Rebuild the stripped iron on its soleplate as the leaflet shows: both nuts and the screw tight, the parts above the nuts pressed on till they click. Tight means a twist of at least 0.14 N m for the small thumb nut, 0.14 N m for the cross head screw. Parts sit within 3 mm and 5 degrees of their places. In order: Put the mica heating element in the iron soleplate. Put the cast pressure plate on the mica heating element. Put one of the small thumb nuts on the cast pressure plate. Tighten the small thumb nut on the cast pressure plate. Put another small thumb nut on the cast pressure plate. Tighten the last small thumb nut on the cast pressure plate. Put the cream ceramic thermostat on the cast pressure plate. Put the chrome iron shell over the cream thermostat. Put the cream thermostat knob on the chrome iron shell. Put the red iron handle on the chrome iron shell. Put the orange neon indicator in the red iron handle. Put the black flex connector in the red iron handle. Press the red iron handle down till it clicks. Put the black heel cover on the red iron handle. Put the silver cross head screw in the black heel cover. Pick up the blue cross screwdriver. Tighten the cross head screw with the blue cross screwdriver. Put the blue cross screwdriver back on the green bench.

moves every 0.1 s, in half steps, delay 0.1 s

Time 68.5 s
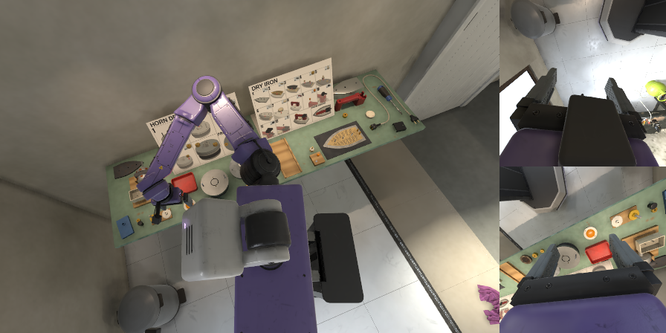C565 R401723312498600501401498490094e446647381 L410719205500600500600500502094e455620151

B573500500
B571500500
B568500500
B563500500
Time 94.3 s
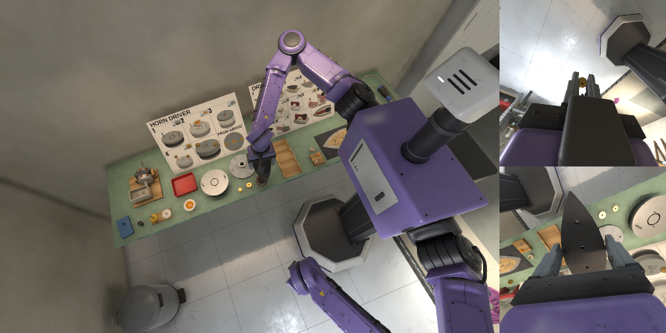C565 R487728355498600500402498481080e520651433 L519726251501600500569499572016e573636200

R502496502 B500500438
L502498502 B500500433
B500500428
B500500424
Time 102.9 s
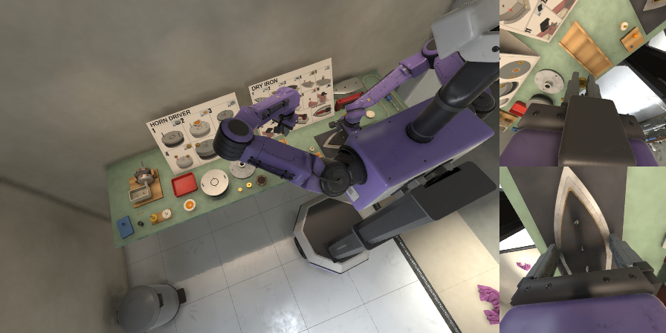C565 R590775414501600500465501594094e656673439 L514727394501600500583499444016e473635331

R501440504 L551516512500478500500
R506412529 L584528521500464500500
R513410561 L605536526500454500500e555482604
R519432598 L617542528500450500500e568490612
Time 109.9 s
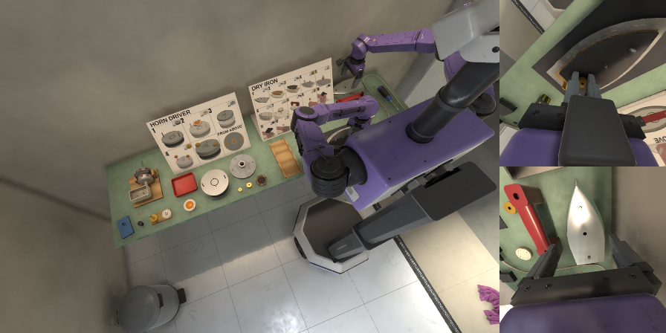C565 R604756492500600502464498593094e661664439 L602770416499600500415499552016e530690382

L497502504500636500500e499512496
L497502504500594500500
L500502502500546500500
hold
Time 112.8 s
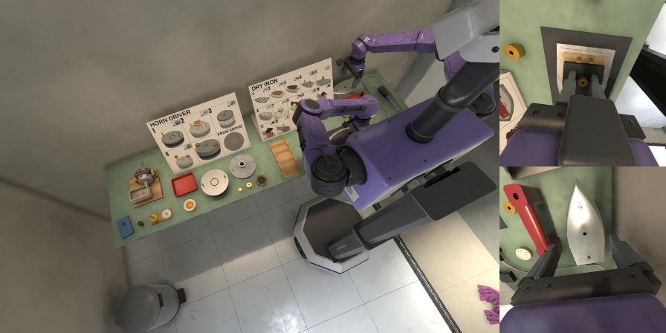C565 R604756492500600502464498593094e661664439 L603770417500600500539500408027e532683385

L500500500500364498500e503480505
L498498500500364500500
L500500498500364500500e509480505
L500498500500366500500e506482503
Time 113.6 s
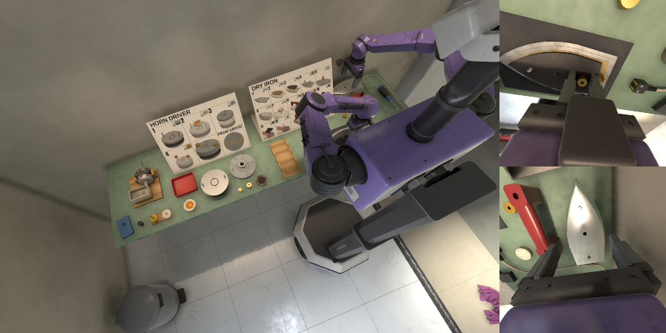C565 R604756492500600502464498593094e661664439 L602770417500600501588499548027e535676386

L500500500500434500500
hold
hold
hold
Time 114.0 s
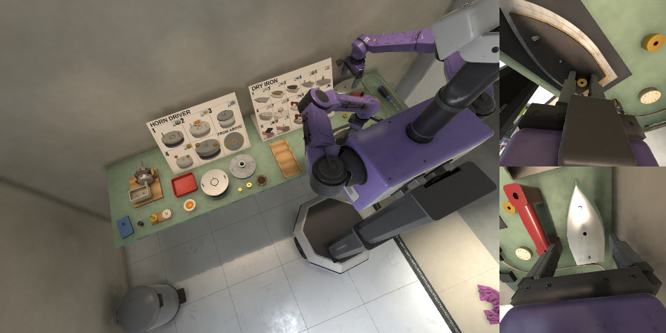C565 R604756492500600502464498593094e661664439 L602770417500600501554499584027e537674387

L500498500500500500473
hold
hold
L500500500
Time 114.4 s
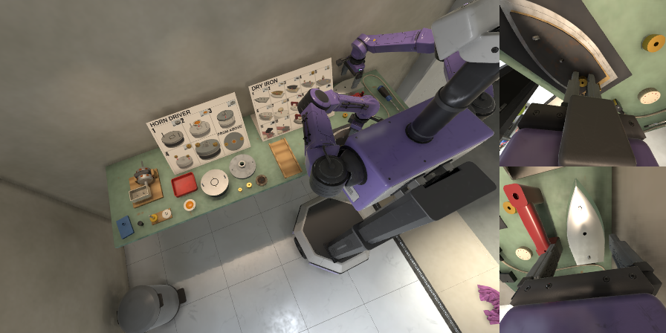C565 R604756492500600502464498593094e661664439 L602770417500600501553499585016e537674387

L500500500500508500500
L500500500500548500500
L500500500500592500500e488518496
L500500500500624500500
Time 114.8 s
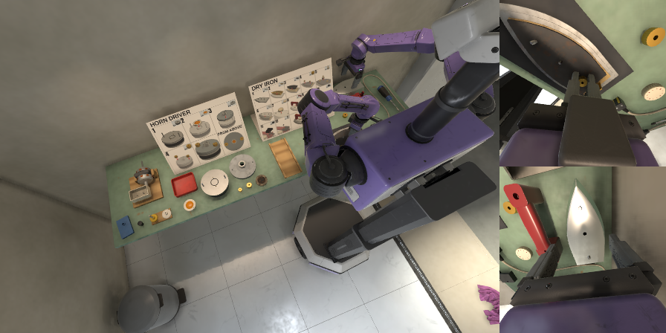C565 R604756492500600502464498593094e661664439 L602770417500600501560499580016e537674387

L500500500500632500500e483530493
L500500500500634500500
L500500500500636500500e487524494
L500500500500636500500
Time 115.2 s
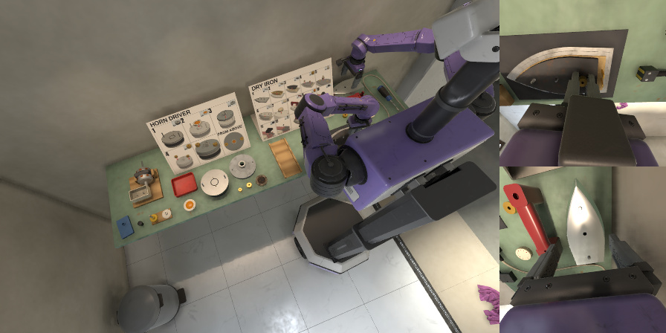C565 R604756492500600502464498593094e661664439 L603770417501600501600499504016e534679386

L500500500500636500500e491522495
L500500500500636500500
L500500500500636500500e493522495
L500500500500636500500e497520495
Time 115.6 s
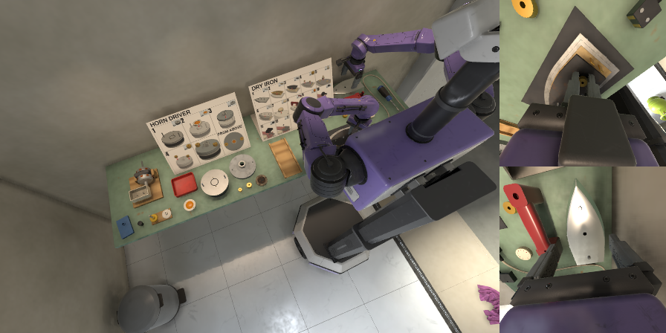C565 R604756492500600502464498593094e661664439 L603770417501600500570499428016e533682385

L500500500500636500500e493522493
L500500500500636500500
L500500500500636500500e493516493
L500500500502636500500
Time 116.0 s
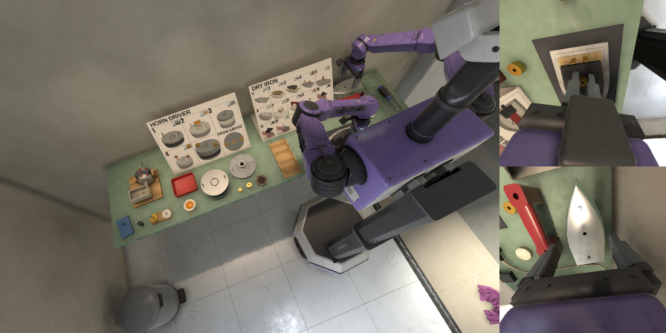C565 R604756492500600502464498593094e661664439 L603770416501600499494499400016e532685384

L500500500502636500500e495518493
L500500500502636500500
L500500500500636500500e497516493
L500500500500636500500
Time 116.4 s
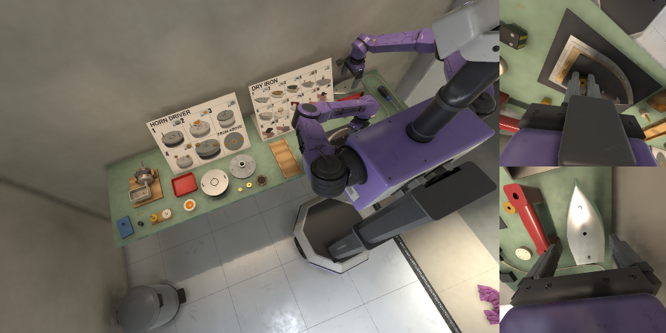C565 R604756492500600502464498593094e661664439 L603771416500600499422499438016e531688383

L500500500500636500500e499514496
L500500500500636500500e497514495
L498500500500636500500
L500500500500636500500e499510496
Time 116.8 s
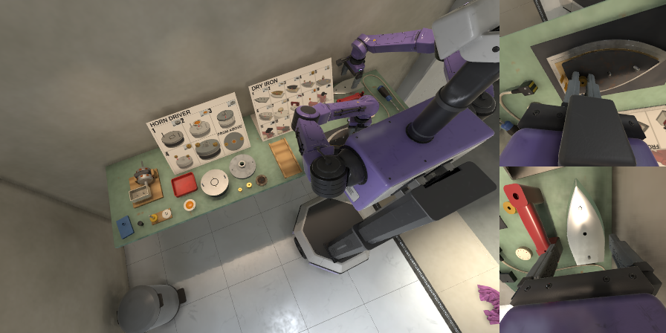C565 R604756492500600502464498593094e661664439 L602771416499600500401499517016e531690382

L500500500500636500500e497512493
L500500500500636500500
L498500500500628500500e497510495
L498500500500590500500
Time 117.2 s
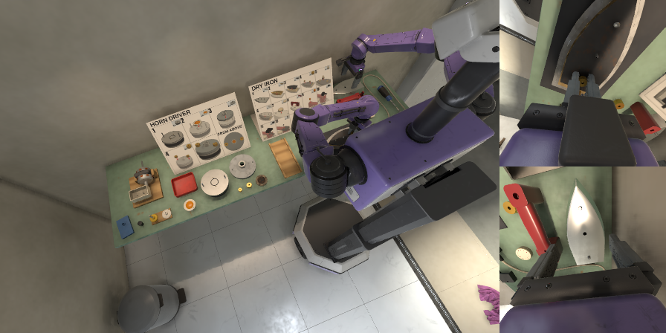C565 R604756492500600502464498593094e661664439 L602771417499600500446499584016e531692382

hold
hold
hold
hold
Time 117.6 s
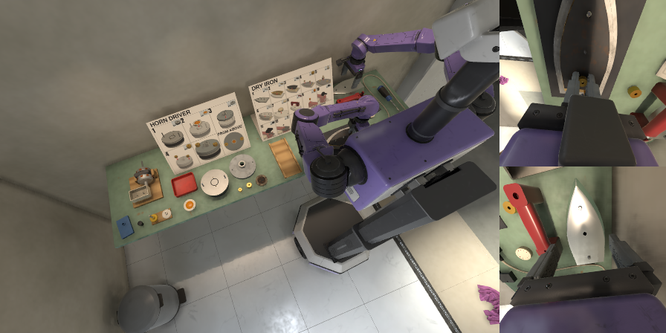C565 R604756492500600502464498593094e661664439 L602771417499600501473499596016e530692381

L500498500500500500515
L500498500500500500511
hold
L500500500
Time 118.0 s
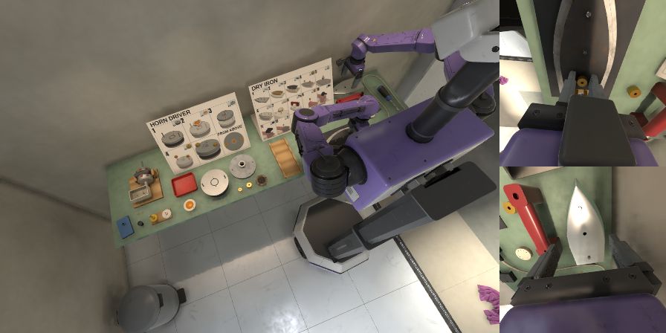C565 R604756492500600502464498593094e661664439 L602770417499600501473499596027e530692381

L500500500500476500500
L498500500500430500500e498498500
L498500500500390500500
L500500498500370500500e500494502
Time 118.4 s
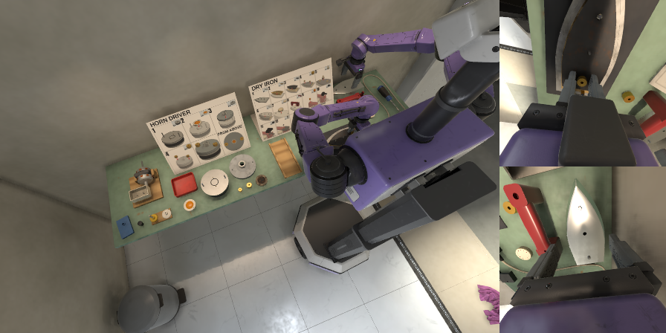C565 R604756492500600502464498593094e661664439 L602770417499600501451499587027e530692382

L500500500500366500500
L502500498500364500500e500494502
L500500500500364500500
L500500500500364500500e500494502
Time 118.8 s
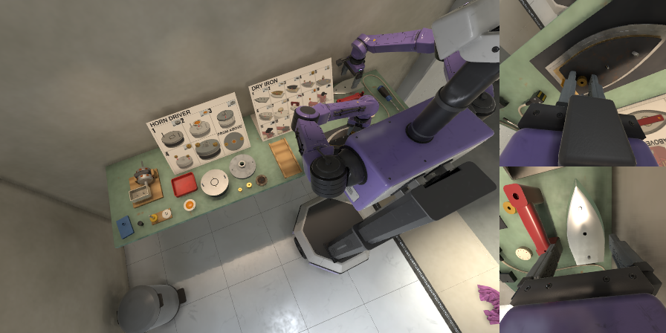C565 R604756492500600502464498593094e661664439 L602771416499600500403499523027e531690382

L498500500500364500500
L500500498500364500500e502492502
L500500500500364500500
L500498500500364500500e502492502
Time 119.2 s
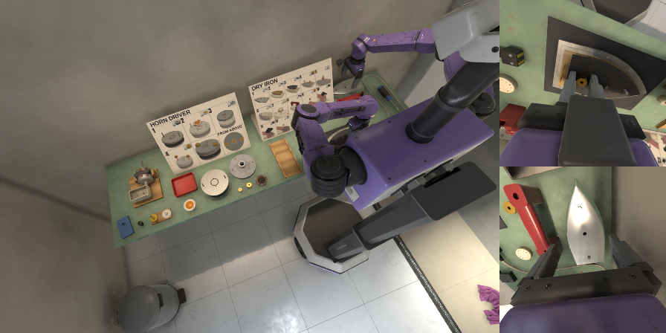C565 R604756492500600502464498593094e661664439 L602771416500600499418499443027e531688383

L500498500500364500500
L500500498500364500500e503488505
L500500500500364500500
L500500500500364500500e503486505
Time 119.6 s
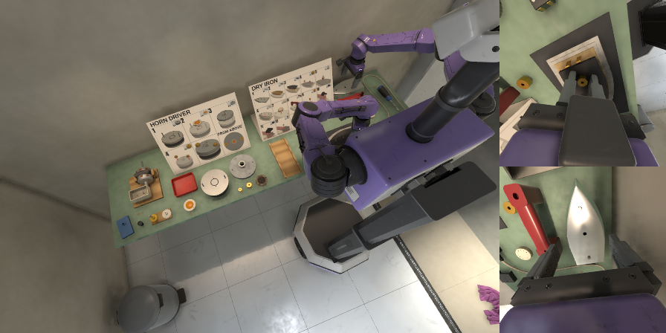C565 R604756492500600502464498593094e661664439 L603771416500600500488500401027e531686384

L500498500500364500500
L500500498500364500500e504488503
L498500500500364500500
L500500500500364498500e502488502
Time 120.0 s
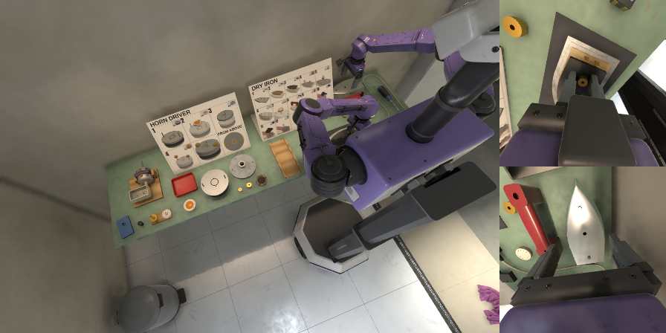C565 R604756492500600502464498593094e661664439 L603771417500600500565500424027e532683385

L500500500500364498500
L500500500498364498500e505484505
L500498500498364500500
L500498500500364500500e511480506
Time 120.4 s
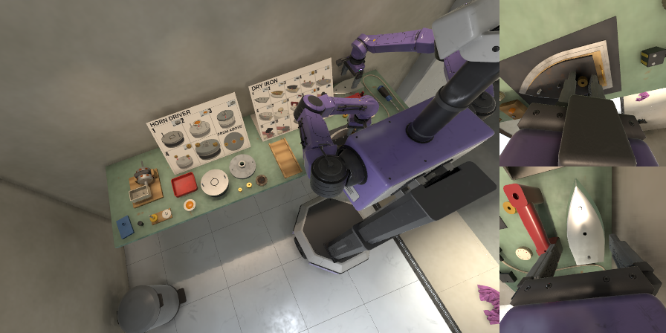C565 R604756492500600502464498593094e661664439 L603771417501600501600499498027e533680386

L500498498500366500500
L500500498500364500500e510482503
L498500500500390500500
L500500500500434500500
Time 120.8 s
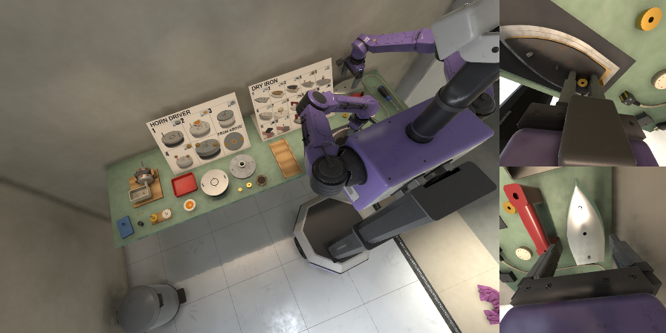C565 R604756492500600502464498593094e661664439 L602770417500600501576499565027e535676387

hold
hold
hold
L500500500500500500473
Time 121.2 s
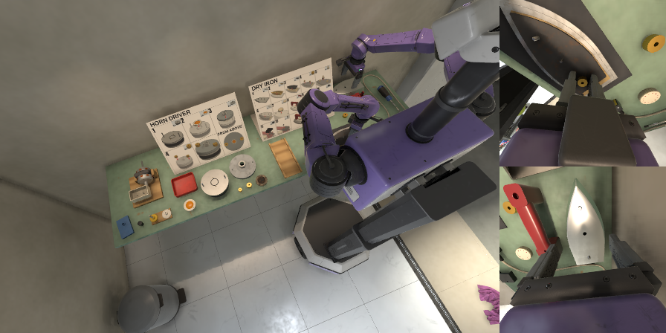C565 R604756492500600502464498593094e661664439 L602770417500600501554499584027e536674387

hold
hold
hold
L500500500500508500500
L500500500500546500500e490512497
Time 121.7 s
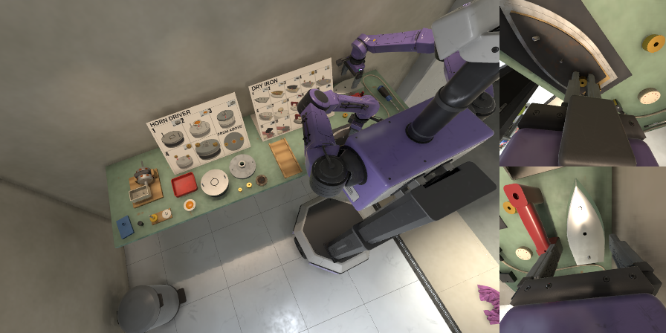C565 R604756492500600502464498593094e661664439 L602770417500600501554499584016e536674387

L500500500500592500500
L500500500500624500500e488524496
L500500500500634500500
L498500500500634500500e485528494
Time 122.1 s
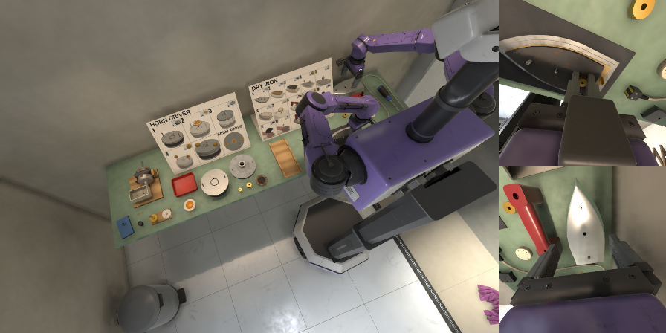C565 R604756492500600502464498593094e661664439 L603770417500600501590499544016e535677386

L498500500500636500500
L498500500500636500500e491522495
L498500500500636500500e493520495
L498500500500636500500
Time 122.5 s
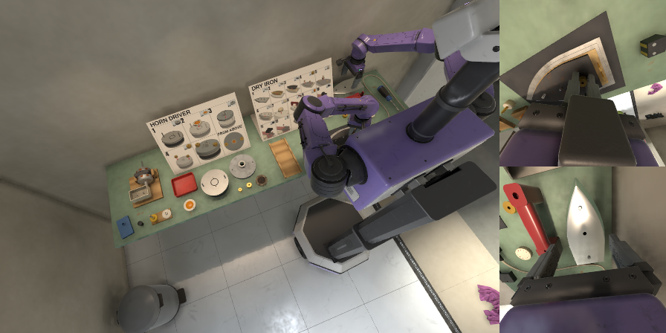C565 R605756492500600502464498593094e661664439 L603771417501600500596499473016e533681385

L498500500500636500500e495520495
L498500500500636500500
L498500500500636500500e493520493
L498500500500636500500
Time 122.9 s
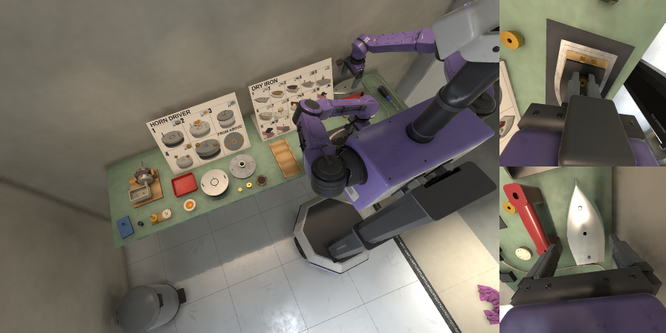C565 R605756492500600502464498593094e661664439 L603771417501600499535499406016e532684384

L498500500502636500500e497518495
L498500500502636500500e495516495
L498500500502636500500
L498500500502636500500e497514495
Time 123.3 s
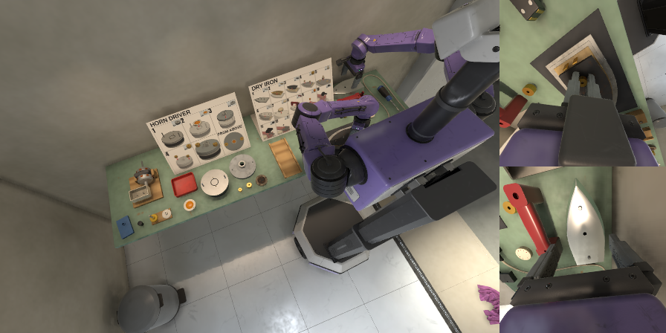C565 R604756492500600502464498593094e661664439 L603771416500600499463499407016e531687384

L498500500502636500500
L498500500500636500500e497516493
L498500502500636500500
L498500502500636500500e497516493
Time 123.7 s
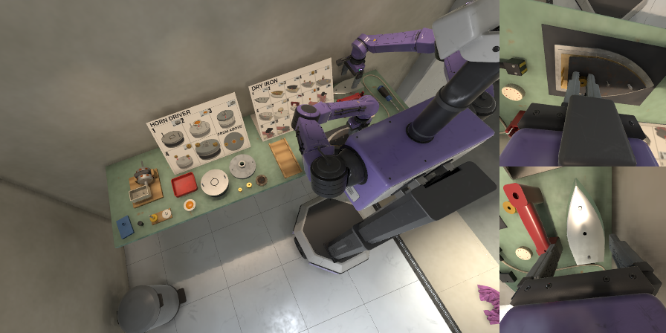C565 R605756492500600502464498593094e661664439 L602771416500600499403499475016e531689383

L498500502500636500500
L498500502500634500500e499512496
L498500500500636500500e497512495
L498500500500636500500
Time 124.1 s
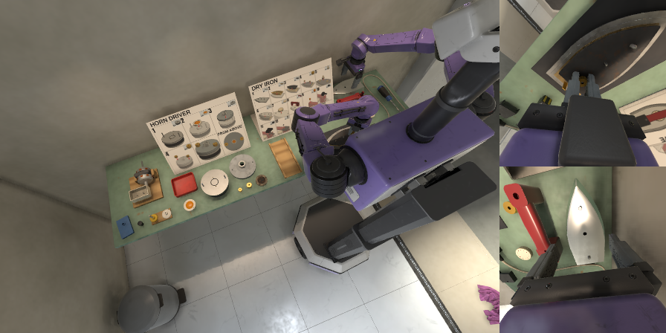C565 R604756492500600502464498593094e661664439 L602771416499600500417499555016e531691382

L500500500500628500500e497512493
L500500500500590500500
hold
hold
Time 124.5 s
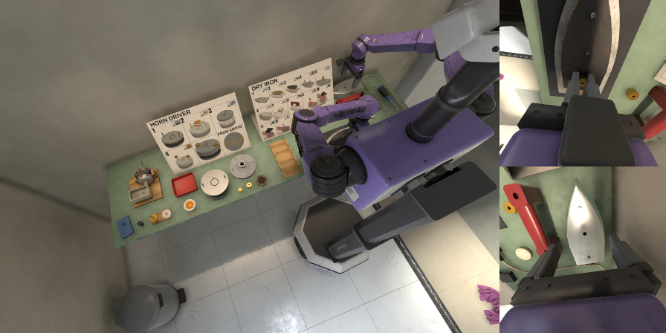C565 R604756492500600502464498593094e661664439 L602771417499600500471499596016e530693381

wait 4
L500500502
hold
hold
L500500502500500500514
L500500502500500500511
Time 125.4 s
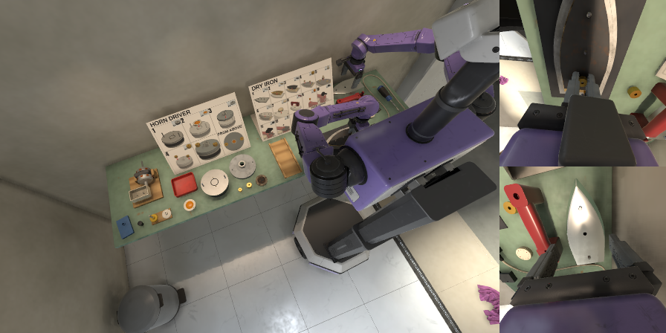C565 R604756492500600502464498593094e661664439 L602771417499600500473499596016e531693381

hold
hold
L500500498500492500500
L500500498500454500500
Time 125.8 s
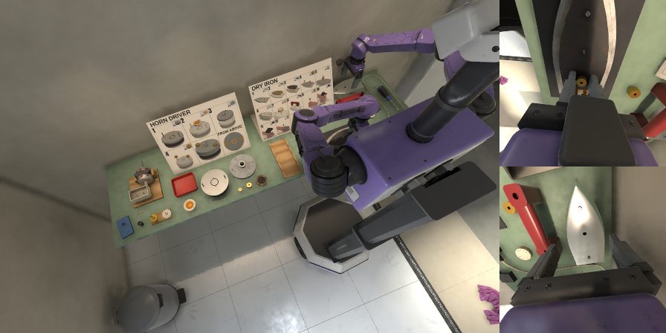C565 R604756492500600502464498593094e661664439 L602771417499600500473499596027e531693381

L500500498500410500500e500494502
L500500500500378500500
L498500500500366500500e498494502
L498500500500364500500
